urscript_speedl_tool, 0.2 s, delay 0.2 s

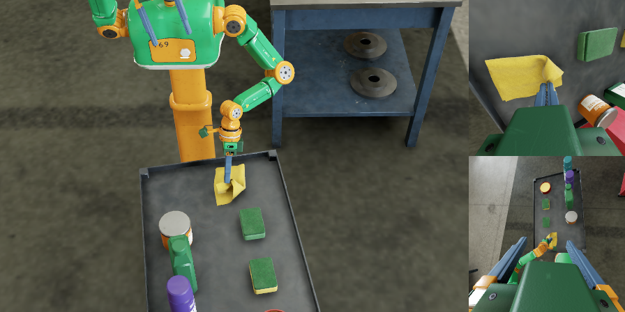R -190 858 1184, 30 86 -41, -95 31 -4, 80. L -76 1394 1162, -10 91 -39, 10 -38 -92, 2. Camera 2271, -3 74 67, 100 4 0

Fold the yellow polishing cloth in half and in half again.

speedl(in_tool([0.000, 0.000, 0.000, 0.00, 0.00, 0.00]), a=5) # right
rq_move(0) # right
speedl(in_tool([0.018, 0.058, 0.058, 0.60, -0.01, 0.04]), a=5) # left
rq_move(255) # left
